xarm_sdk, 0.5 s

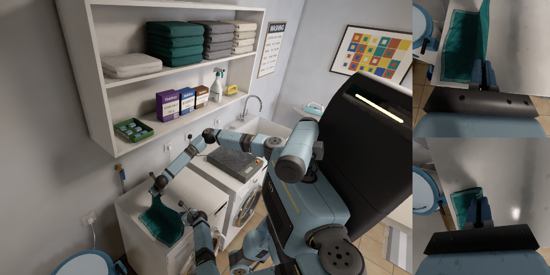R 693 -375 143, 29 -29 -91, -71 -71 0, 5. L 526 -208 146, 56 -56 -62, -71 -71 0, 5. Camera 528 571 1203, -11 -83 -55, -99 8 8
right.set_servo_cartesian([692.7, -374.7, 143.3, -179.9, -24.0, -45.0])
right.set_gripper_position(45)
left.set_servo_cartesian([526.2, -208.4, 146.1, 180.0, -51.9, -44.9])
left.set_gripper_position(45)

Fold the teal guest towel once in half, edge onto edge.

right.set_servo_cartesian([650.1, -417.6, 68.3, -180.0, -24.1, -44.9])
right.set_gripper_position(22)
left.set_servo_cartesian([482.9, -251.7, 70.8, 180.0, -52.0, -44.9])
left.set_gripper_position(39)
